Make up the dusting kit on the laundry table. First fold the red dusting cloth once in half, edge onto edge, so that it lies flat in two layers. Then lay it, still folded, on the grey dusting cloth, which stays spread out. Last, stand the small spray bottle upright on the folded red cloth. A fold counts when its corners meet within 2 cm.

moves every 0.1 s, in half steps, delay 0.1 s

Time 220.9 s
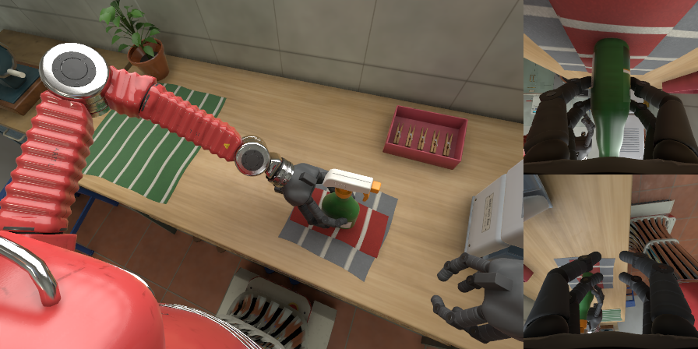C562 R561636257473595512453498412025t518479646i518520646m482520647r482480647e591599171 L524657303575557468539500592044t519529646i518470646m482471646r482528646e412579339

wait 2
L499496498t500484496i500524493m500524493r500477493
Lt500499500i500501500m500501500r500499500
Lt500501500i500499500m500499500r500501500
hold
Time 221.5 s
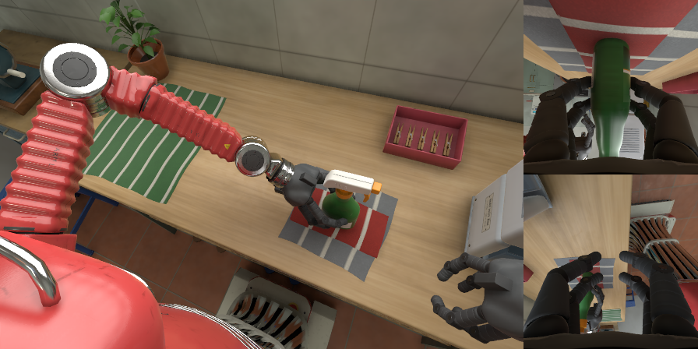C562 R560636257473595512453498412025t518479646i518520646m482520647r482480647e591599171 L524657303575557468539500592046t519531646i518468647m482469647r482530646e412579339

Lt500500499
Lt500501500i500500499m500501500r500501500
Lt500504500i500496500m500496500r500505500
Lt500509500i500492500m500491500r500510500
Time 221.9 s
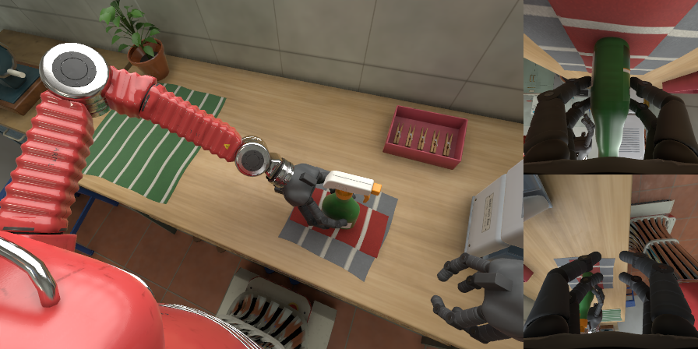C562 R560636257473595512453498412025t518479646i518520646m482520647r482480647e591599171 L524657303575557468539500592051t519533646i518466646m482467647r482532646e412579339

Lt500512500i500489500m500487499r500512500
Lt500511500i500489500m500488500r500512500
hold
hold
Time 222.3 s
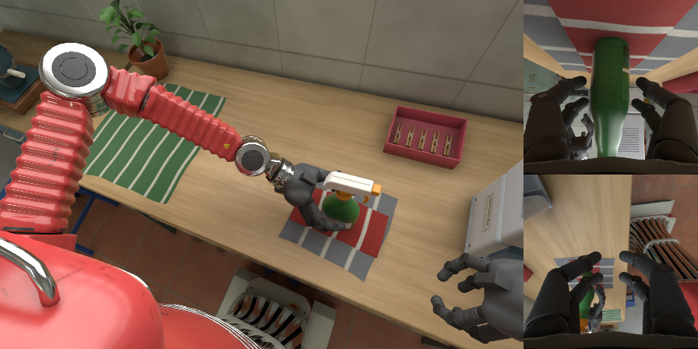C562 R560636257473595512453498412025t518479646i518520646m482520647r482480647e591599171 L524657303575557468539500592075t519545646i518455646m482454646r482545646e412579339

Lm500499500
hold
L494494501
L487488505
L472476510
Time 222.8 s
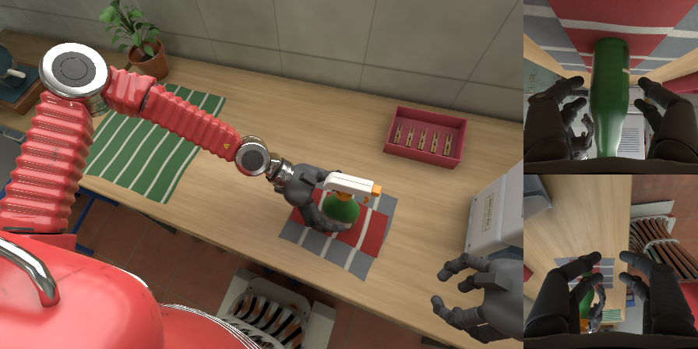C562 R561636257473595512453498412025t518479646i518520646m482520647r482480647e591599171 L523657304575557468539500592077t519546646i518454646m482454647r482546646e410578339

L455464517
L441452522
L436448525
L437444526
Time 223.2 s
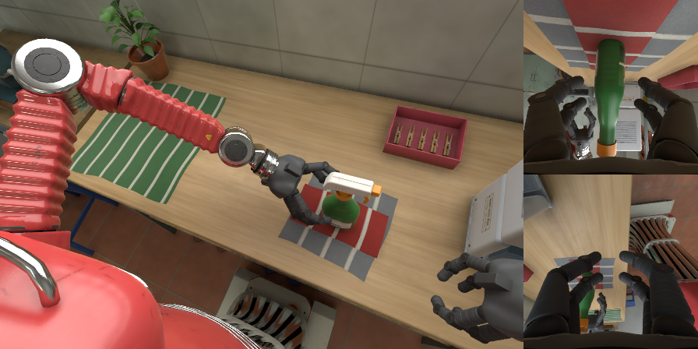C562 R560636257473595512453498412025t518479646i518520646m482520647r482480647e591599171 L513649308575557468539500592077t519546646i518453646m482454647r482546646e396574338

L439442526
L441438522
L443434521
L453444518
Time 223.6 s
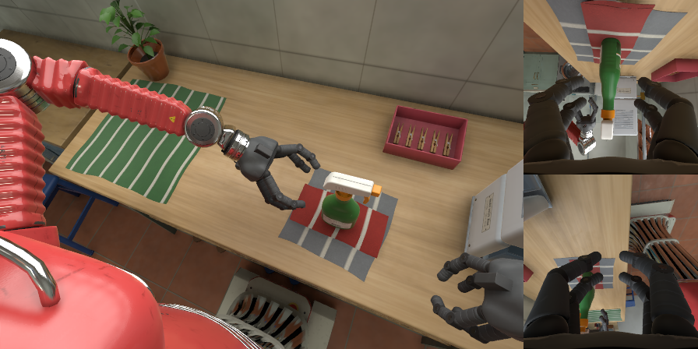C562 R560636257473595512453498412025t518479646i518520646m482520647r482480647e591599171 L500637313576557468539500592077t519546646i518453646m482454647r482546646e379569335

L468460512
L481476508
hold
hold
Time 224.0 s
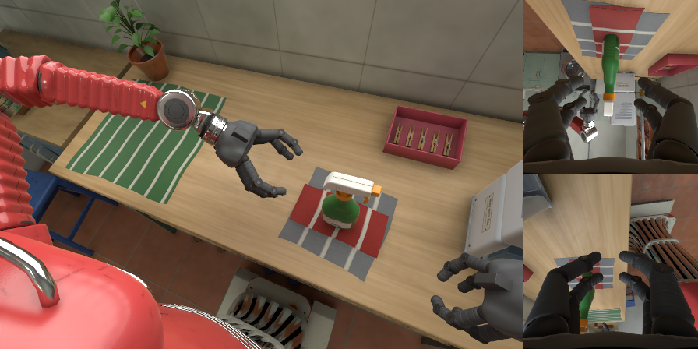C562 R560636257473595512453498412025t518479646i518520646m482520647r482480647e591599171 L494630316575557468539500592077t519546646i518453646m482454647r482546646e373568333

hold
hold
L500496500
hold
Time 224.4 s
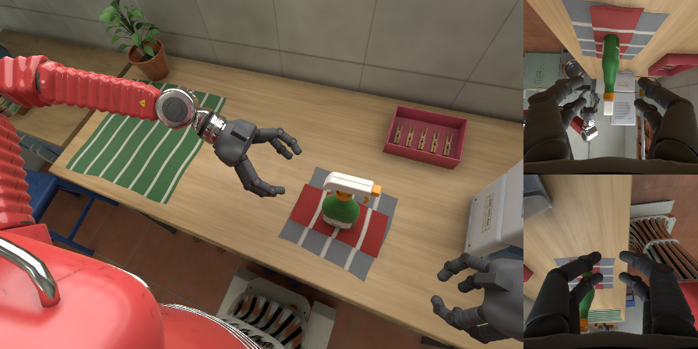C562 R560636257473595512453498412025t518479646i518520646m482520647r482480647e591599171 L494630316575557468539500592077t519546646i518453646m482454647r482546646e373568333

hold
L499498498
hold
hold
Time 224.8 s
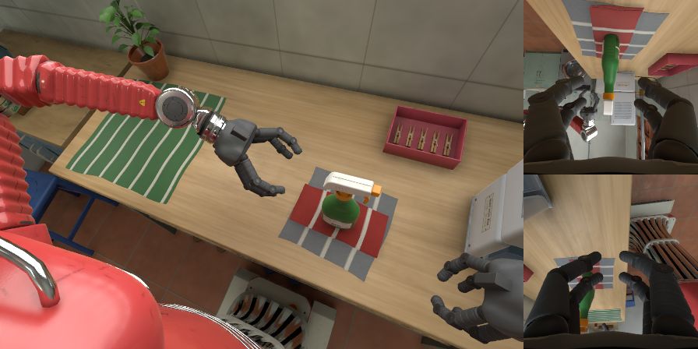C562 R560636257473595512453498412025t518479646i518520646m482520647r482480647e591599171 L494630316575557468539500592077t519546646i518453646m482454647r482546646e373568333

done
